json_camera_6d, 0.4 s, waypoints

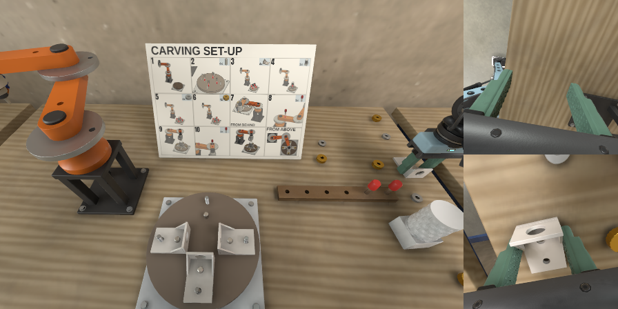R 505 40 564, -1 64 77, -100 0 -1, 48. L -480 130 237, -1 64 77, 2 -77 64, 68. Base. Head 0 50. Camera 472, 0 -64 -77
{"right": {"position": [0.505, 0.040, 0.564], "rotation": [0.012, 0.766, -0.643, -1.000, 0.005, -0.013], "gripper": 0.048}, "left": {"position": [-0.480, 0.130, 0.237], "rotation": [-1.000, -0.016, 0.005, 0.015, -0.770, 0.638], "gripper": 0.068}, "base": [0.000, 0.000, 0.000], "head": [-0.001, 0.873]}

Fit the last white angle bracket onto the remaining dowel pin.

{"right": {"position": [0.493, 0.027, 0.548], "rotation": [0.012, 0.766, -0.643, -1.000, 0.005, -0.013], "gripper": 0.038}, "left": {"position": [-0.480, 0.130, 0.237], "rotation": [-1.000, -0.016, 0.005, 0.015, -0.770, 0.638], "gripper": 0.068}, "base": [0.000, 0.000, 0.000], "head": [0.001, 0.873]}
